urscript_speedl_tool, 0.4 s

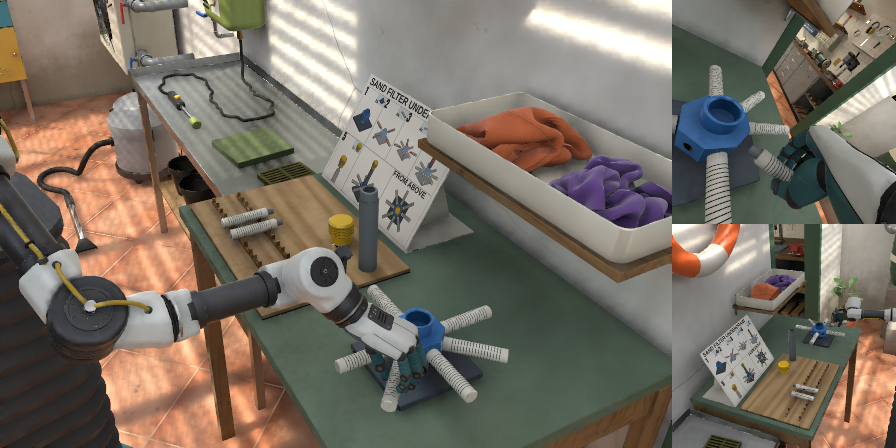R 92 744 754, 12 99 -5, 97 -13 -23, 18, tips 15 29 124, 22 62 125, 4 62 125, -12 61 122, -28 58 109. Base. Camera 832, 0 53 85, 100 1 0

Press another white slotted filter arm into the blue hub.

speedl(in_tool([0.011, 0.006, 0.036, -0.01, -0.01, -0.05]), a=5)
rq_move(247)
set_thumb([0.000, 0.000, 0.000])
set_index([0.000, 0.000, 0.000])
set_middle([0.000, 0.000, 0.000])
set_ring([0.000, 0.000, 0.000])
set_little([0.000, 0.000, 0.000])
set_base([0.000, 0.000, 0.000])
